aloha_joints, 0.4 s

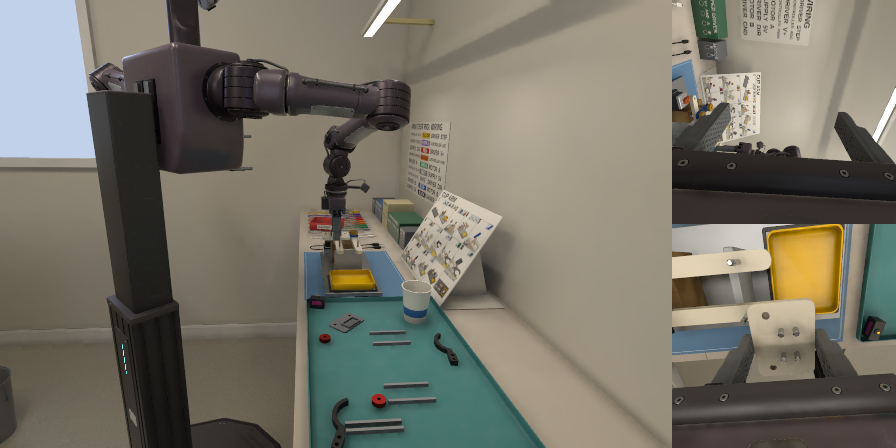R joints 85 47 -105 113 -74 -11 18, 402 -181 1026, 0 0 -100, -68 -73 0, 62. L joints 29 107 -82 121 46 34 -12, 429 304 1241, 71 -71 0, 0 0 100, 110. Torso joints 915. Base. Camera -413 -919 1349, 72 65 -26, 67 -74 2
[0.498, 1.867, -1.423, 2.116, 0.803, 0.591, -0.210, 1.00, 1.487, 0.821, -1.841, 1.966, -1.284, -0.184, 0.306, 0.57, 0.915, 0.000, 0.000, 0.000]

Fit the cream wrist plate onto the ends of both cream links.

[0.498, 1.866, -1.422, 2.115, 0.803, 0.590, -0.209, 1.00, 1.482, 0.789, -1.836, 1.847, -1.270, -0.154, 0.223, 0.51, 0.915, 0.000, 0.000, 0.000]
